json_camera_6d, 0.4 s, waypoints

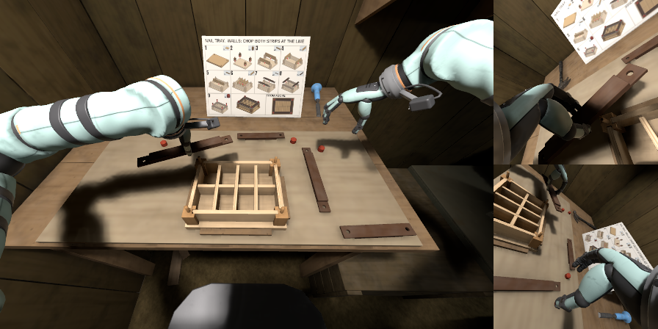R 243 -104 441, 0 63 77, -81 -45 37, 60, tips 13 3 105, 20 75 105, 6 75 105. L -158 -49 453, -1 63 77, 37 72 -59, 25, tips 13 -17 104, 17 -54 106, 3 -54 105. Base. Head 1 42. Camera 461, 0 -63 -77
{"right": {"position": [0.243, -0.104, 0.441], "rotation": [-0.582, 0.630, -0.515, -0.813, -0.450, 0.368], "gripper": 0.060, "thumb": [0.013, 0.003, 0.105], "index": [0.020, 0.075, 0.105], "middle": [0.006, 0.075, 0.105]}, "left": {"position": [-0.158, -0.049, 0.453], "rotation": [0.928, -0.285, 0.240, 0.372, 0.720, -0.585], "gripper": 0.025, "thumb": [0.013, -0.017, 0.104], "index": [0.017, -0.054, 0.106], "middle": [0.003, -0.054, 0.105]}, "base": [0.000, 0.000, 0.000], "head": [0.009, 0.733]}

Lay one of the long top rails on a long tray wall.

{"right": {"position": [0.244, -0.104, 0.441], "rotation": [-0.582, 0.629, -0.516, -0.813, -0.451, 0.367], "gripper": 0.061, "thumb": [0.013, 0.003, 0.105], "index": [0.020, 0.075, 0.105], "middle": [0.005, 0.075, 0.105]}, "left": {"position": [-0.039, -0.044, 0.452], "rotation": [0.999, -0.029, 0.023, 0.037, 0.771, -0.636], "gripper": 0.010, "thumb": [0.015, -0.036, 0.100], "index": [0.017, -0.041, 0.102], "middle": [0.004, -0.049, 0.104]}, "base": [0.000, 0.000, 0.000], "head": [0.011, 0.733]}
